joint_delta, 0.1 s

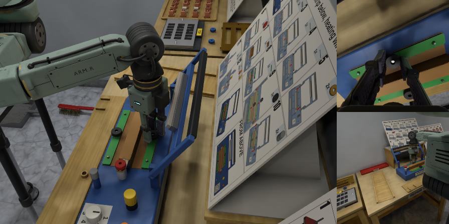R joints 82 97 -79 106 101 -99 50, 645 -226 86, 0 0 -100, -42 -91 0, 26. Torso joints 600. Base. Camera 793 -822 660, -13 76 -64, 99 14 -4

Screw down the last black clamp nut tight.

R498491507500494490456497 B500500500
